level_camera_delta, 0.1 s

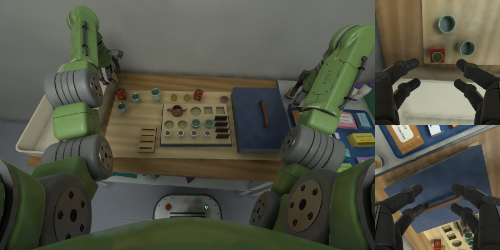R 421 537 387, 0 100 0, -40 0 -92, 44, tips 18 -30 147, 18 30 147, -18 30 147, -18 -30 147. L -344 590 562, 0 100 0, -1 0 -100, 56, tips 19 36 147, 18 -36 147, -18 -36 146, -18 37 147. Base. Head 0 62. Camera 755, 0 88 47, 100 0 0

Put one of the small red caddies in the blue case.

R500520500500500500501t500500500i500500500m500501500r500501500 L500520500500500500501t500500500i500500500m500500500r500500500 B500500500
